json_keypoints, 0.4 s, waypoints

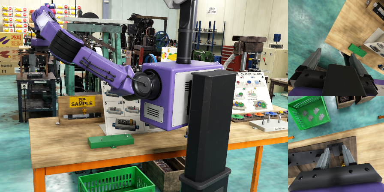R 541 -576 36, 0 0 -100, -38 -92 0, 40. L 460 418 368, 0 0 -100, 0 -100 0, 94. Base. Camera -737 962 559, 71 -67 -23, -68 -73 5
{"right": {"points": [540.6, -575.5, 155.8, 552.0, -548.1, 35.7, 529.3, -603.3, 35.8]}, "left": {"points": [460.3, 418.2, 488.3, 460.3, 361.2, 368.3, 460.3, 475.2, 368.3]}, "base": [0.0, 0.0, 0.000]}

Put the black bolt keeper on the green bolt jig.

{"right": {"points": [540.9, -575.3, 151.7, 552.2, -547.8, 31.7, 529.4, -602.9, 31.7]}, "left": {"points": [460.3, 418.4, 488.2, 460.4, 361.5, 368.2, 460.3, 475.5, 368.2]}}
